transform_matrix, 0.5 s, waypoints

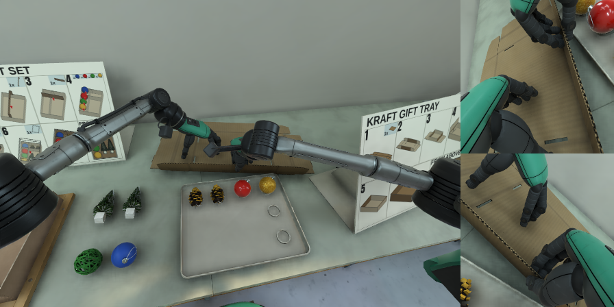R 495 -145 44, -1 0 -100, 100 -4 -1, 0, tips 17 40 123, 20 54 125, 4 53 125, -12 48 120, -28 52 110. L 592 -45 27, -2 2 -100, -3 100 2, 96, tips 15 10 124, 21 -102 125, 4 -104 126, -12 -104 122, -28 -101 104. Base. Head -14 38. Camera 145 -21 482, 67 -19 -72, -24 -97 3
right matrix: 0.036 0.999 -0.006 0.495 0.999 -0.036 0.001 -0.145 0.001 -0.006 -1.000 0.044; gripper: 0.000; thumb: 0.017 0.040 0.123; index: 0.020 0.054 0.125; middle: 0.004 0.053 0.125; ring: -0.012 0.048 0.120; little: -0.028 0.052 0.110
left matrix: -0.999 -0.031 -0.016 0.592 -0.031 0.999 0.020 -0.045 0.015 0.021 -1.000 0.027; gripper: 0.096; thumb: 0.015 0.010 0.124; index: 0.021 -0.102 0.125; middle: 0.004 -0.104 0.126; ring: -0.012 -0.104 0.122; little: -0.028 -0.101 0.104
base: 0.000 0.000 0.000
head: -0.243 0.664

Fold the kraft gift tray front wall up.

right matrix: -0.089 0.996 -0.008 0.491 0.996 0.089 -0.001 -0.142 0.000 -0.008 -1.000 0.045; thumb: 0.017 0.063 0.112; index: 0.020 0.038 0.117; middle: 0.004 0.051 0.125; ring: -0.012 0.049 0.120; little: -0.027 0.052 0.110
left matrix: -0.999 -0.041 -0.014 0.592 -0.041 0.999 0.018 -0.045 0.013 0.018 -1.000 0.027; gripper: 0.095; thumb: 0.016 0.010 0.124; index: 0.021 -0.103 0.126; little: -0.028 -0.103 0.104
